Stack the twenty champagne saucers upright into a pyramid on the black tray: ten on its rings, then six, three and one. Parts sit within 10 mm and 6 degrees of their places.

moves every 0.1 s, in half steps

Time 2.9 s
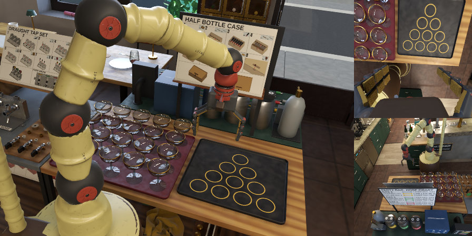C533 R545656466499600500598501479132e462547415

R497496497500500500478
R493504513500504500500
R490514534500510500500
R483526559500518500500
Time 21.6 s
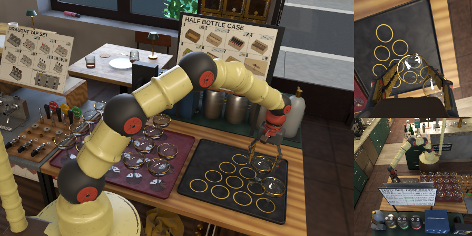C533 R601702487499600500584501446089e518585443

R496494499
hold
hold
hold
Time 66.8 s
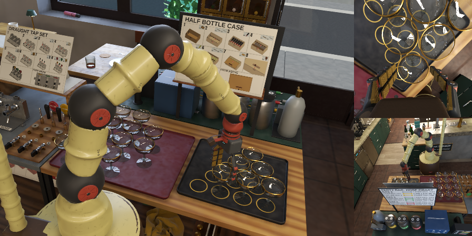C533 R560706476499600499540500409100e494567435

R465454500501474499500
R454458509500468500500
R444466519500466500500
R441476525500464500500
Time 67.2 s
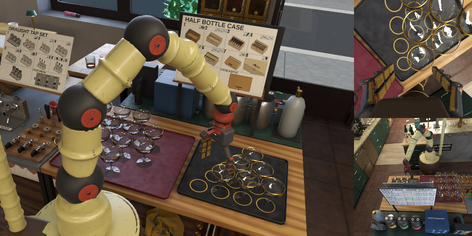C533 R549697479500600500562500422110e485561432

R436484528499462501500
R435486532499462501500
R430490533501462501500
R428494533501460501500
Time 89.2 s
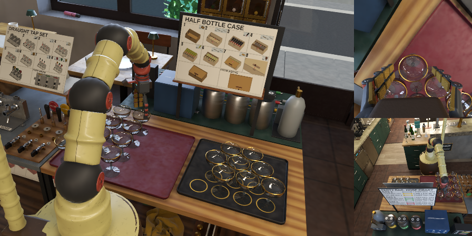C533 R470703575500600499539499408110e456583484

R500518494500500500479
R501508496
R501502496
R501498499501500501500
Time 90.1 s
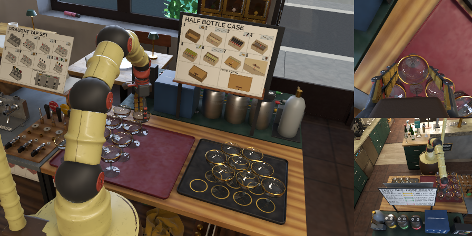C533 R470707574500600499538499408090e456584484

R501496499
hold
hold
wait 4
R504498496
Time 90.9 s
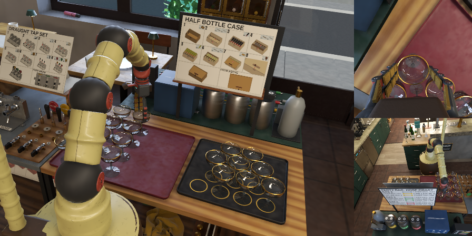C533 R470707575500600499538499408089e456584485

R506498497
hold
hold
hold
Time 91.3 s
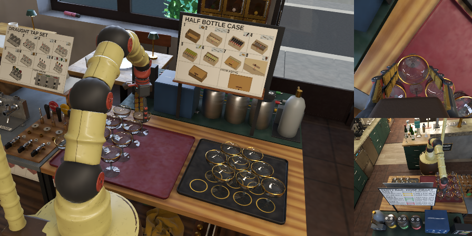C533 R470707575500600499538499408089e456584485

R515478492500496500500
R532460489500492500500
R553446484501490501500
R570450478500490500500
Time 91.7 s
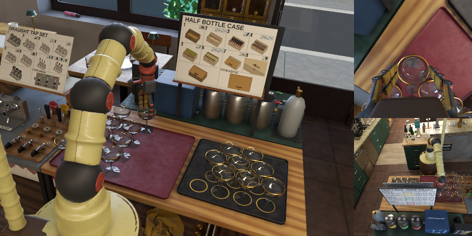C533 R478700572500600499543499410089e459581482

R584462475500488500500
R594474476500488500500
R602488473500486500500
R609494471499486499500
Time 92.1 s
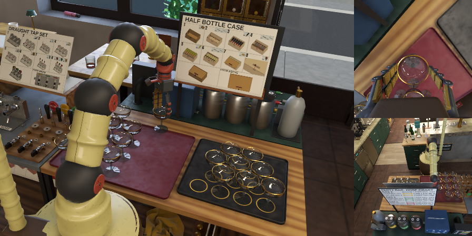C533 R498696568499600499552500415089e467579478

R612498468499486499500
R611498467501486499500
R609500468501486499500
R609500468500486497500
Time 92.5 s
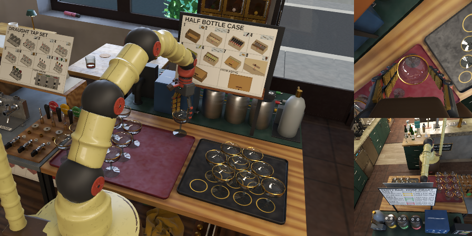C533 R519696562499600500560500420089e479581476

R611502470499486499500
R609500471501486499500
R608500470501486499500
R608498467500486497500
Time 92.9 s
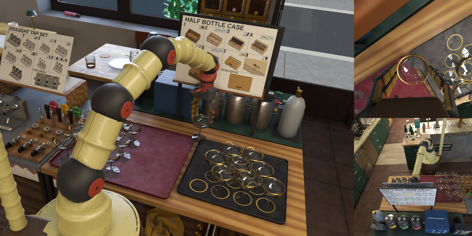C533 R546698556499600499569500428089e491586475

R608498467500486497500
R607498468501488499500
R604500466500488500500
R601500463499486499500
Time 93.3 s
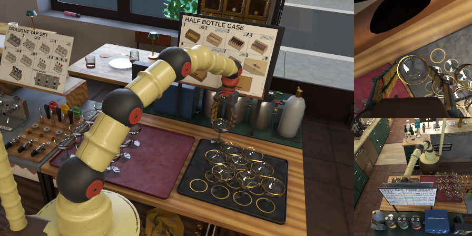C533 R569698549498600499576501435089e503594474

R595502460500486497500
R588502456500488497500
R575504452501488499500
R563508450501488499500
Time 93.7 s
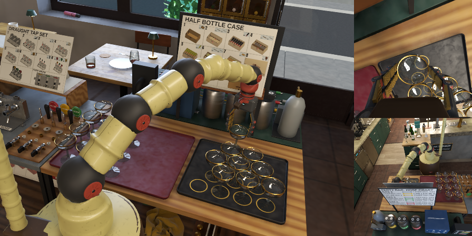C533 R588700540498600500582501443089e514602471

R547508453500490497500
R530506459500494497500
R512502476
R501498490500498500500
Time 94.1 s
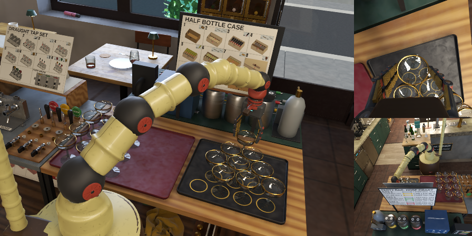C533 R594703534499600500584500446089e517603467

hold
hold
hold
hold
R494494497
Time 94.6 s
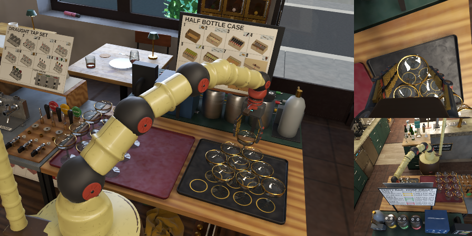C533 R594702534499600499584500446089e518603467

R491494497
hold
hold
hold
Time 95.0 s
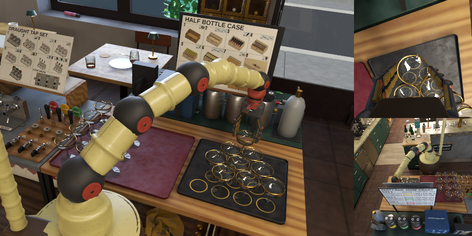C533 R593702534499600499584500446089e517602467

hold
R494506492
R491516486
R491518486
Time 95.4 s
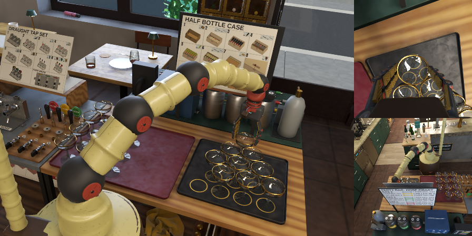C533 R593705533499600499584500446089e517602467

R494510489
R496506493
R497502497
hold
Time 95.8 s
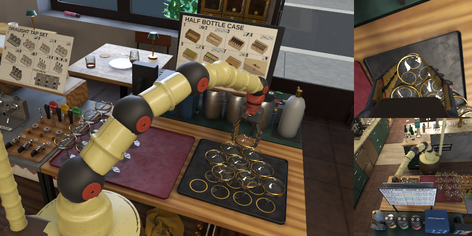C533 R593707531499600499584500446089e517602466

R496498499
hold
hold
R497498497500500500514
R497498497500500500511
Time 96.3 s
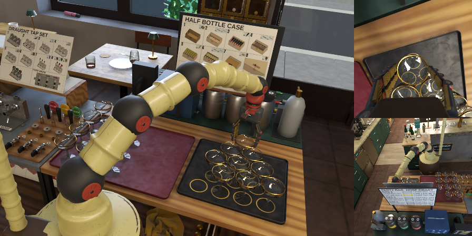C533 R592707531500600499584500446089e517602467

hold
hold
R499496499
hold
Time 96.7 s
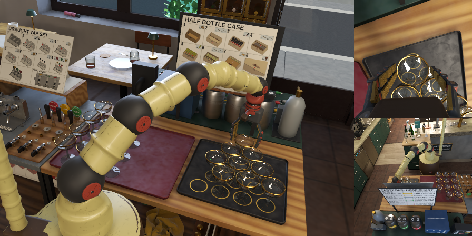C533 R593708531499600499584500446100e517602467

hold
hold
R490472502500502500500
R480450506500504500510
R459442514500506500500
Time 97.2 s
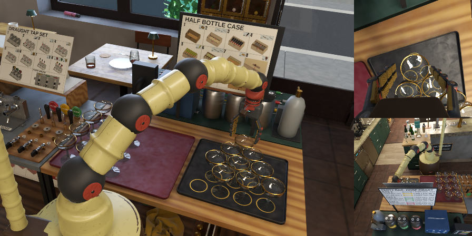C533 R591703532500600499584500445100e516599466

R434458515500508500500
R411470518500510500500
R400476519500512500500
R392484516500512500500
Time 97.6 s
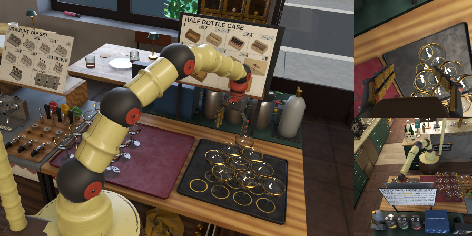C533 R574696536500600499579500439110e505588466

R389490513500514500500
R386494514500514503500
R384494512500514503500
R384494512500514503500
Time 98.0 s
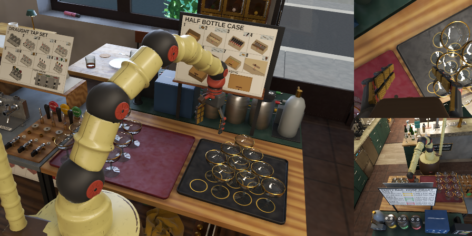C533 R548695539500600499572500430110e492579465

R384496512499516501500
R384498512500516500500
R384500512501514501500
R384498512500514503500
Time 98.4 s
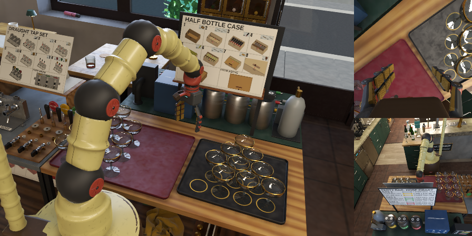C533 R523696542501600500563499422110e479572463

R384498512500516503500
R384500512501516501500
R384502512501514501500
R386502511499514501500
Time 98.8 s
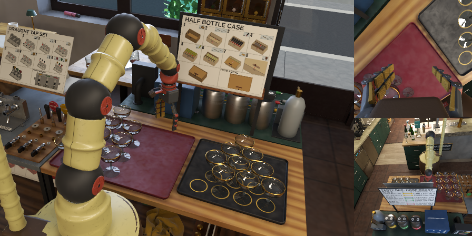C533 R499697545501600500554499416110e468569463

R387502512499514501500
R387504512500514503500
R391506511500514503500
R398508509501512501500
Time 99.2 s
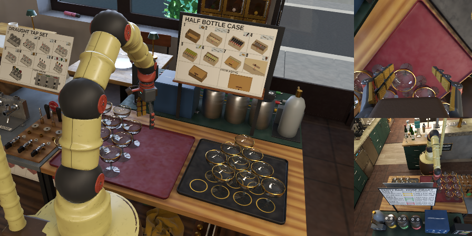C533 R475698547501600499544498410110e458567464

R410510509501510501500
R428510507500510503500
R451510503500508503500
R475504501
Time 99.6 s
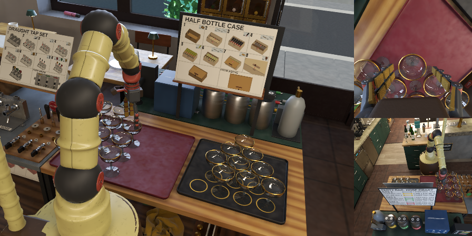C533 R461701549501600499539499408110e451568465

hold
hold
hold
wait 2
R504498498
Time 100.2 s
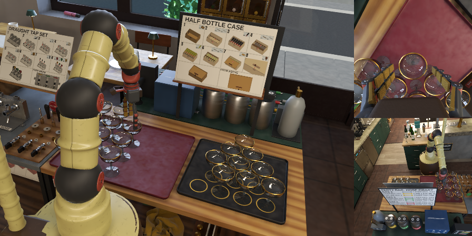C533 R461701549500600499539499408110e451568465

hold
R504498498
hold
hold
hold
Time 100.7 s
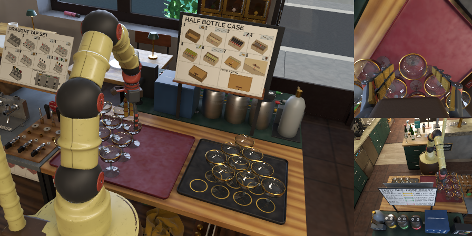C533 R461701549500600499539499408110e451568465

R503510497
R503524497500502500490
R503526497
R501518499500500500479
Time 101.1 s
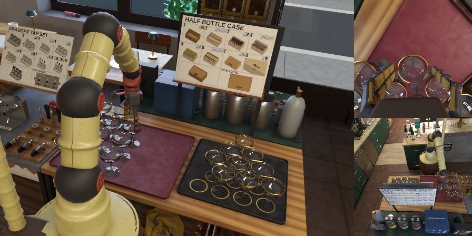C533 R461706549500600499538499407110e451570467

R501510499
hold
R503498497
R501498496501500501483
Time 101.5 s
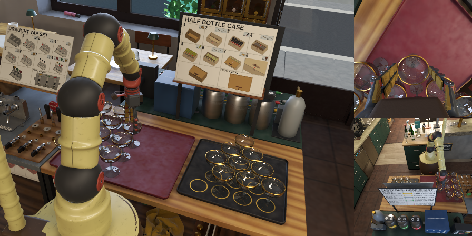C533 R462707549500600499538499408090e451571468

hold
hold
R501498499
hold
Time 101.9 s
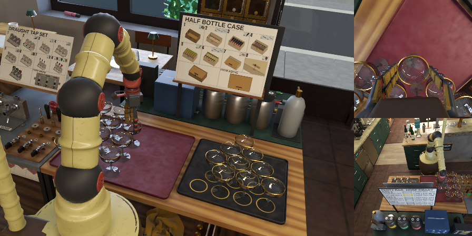C533 R462707549500600499538499408089e452571468

hold
R515478495
R534460493
R556446484
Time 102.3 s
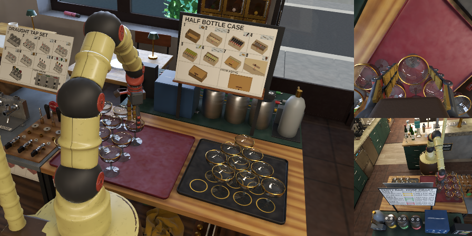C533 R466702549499600499538500408089e453569466

R570450469
R581460455
R586474438
R585484426
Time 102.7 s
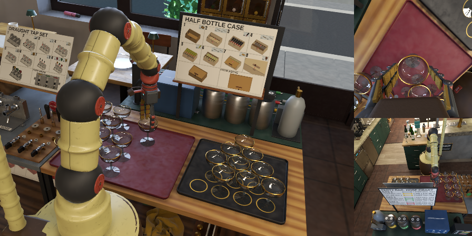C533 R483696538499600500538500408089e459564458

R585490421
R582496418
R581502417
R581504414
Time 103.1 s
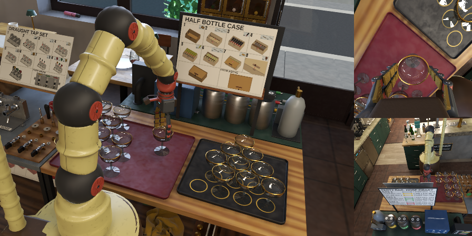C533 R500696522499600500538500408089e465561448

R579504413
R576506413
R576508413
R576510413
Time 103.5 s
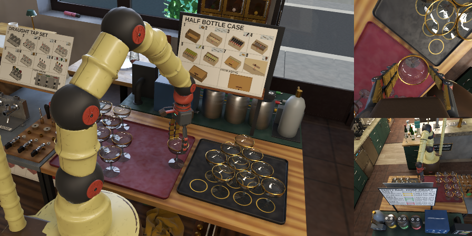C533 R517698504498600500538501408089e470559440

R575510414
R569510417
R564510426
R549510442
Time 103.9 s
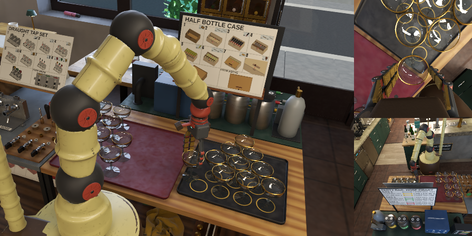C533 R530700489498600500538501408089e476560435

R534510458
R516504477
hold
R499496499
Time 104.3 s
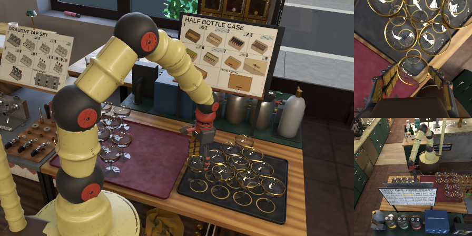C533 R535702484499600499538500408089e479560434

hold
hold
hold
R496496499
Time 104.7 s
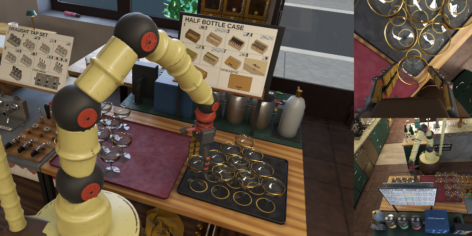C533 R536702484499600499538500408089e479560434

hold
hold
hold
R504506498
R511518500
